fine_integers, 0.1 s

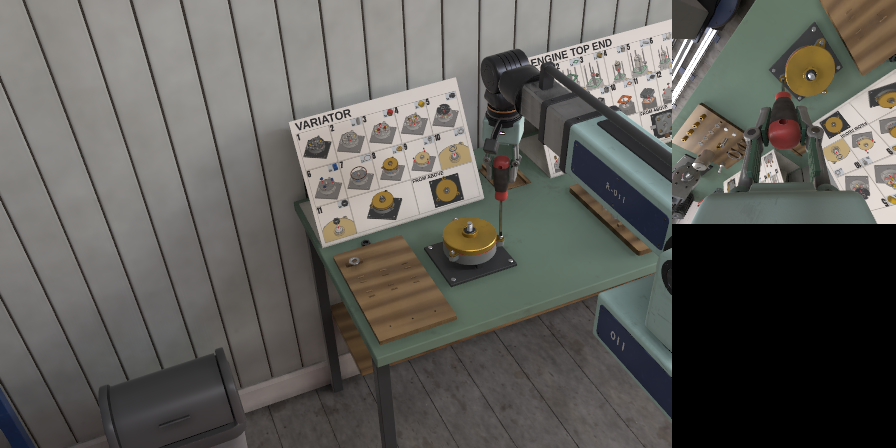R 62 -570 221, 0 0 -100, 75 -66 0, 31. Base. Camera 714 546 1120, -20 -76 -62, -94 33 -11
6155,-57009,22075,-28607,-12979,-28,3133,0,0,0

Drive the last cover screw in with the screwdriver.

5978,-57045,21775,-31290,-2824,-29,2259,-6,0,0
